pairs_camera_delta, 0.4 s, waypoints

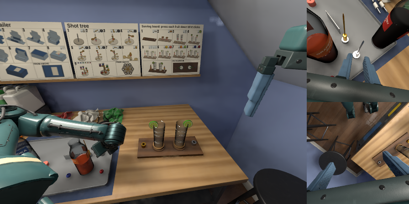R 225 24 175, 0 88 48, -90 -21 38, 110. L -232 212 524, -51 49 71, 60 -38 70, 25. Base. Head 26 29. Camera 511, 0 -88 -48

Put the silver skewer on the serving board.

R: position x=+0 y=+0 z=+0 | L: position x=-23 y=+21 z=+28 rotation rx=+0.1 ry=+0.2 rz=+0.3 | base forward=+0 left=+0 turn_left=+0.0
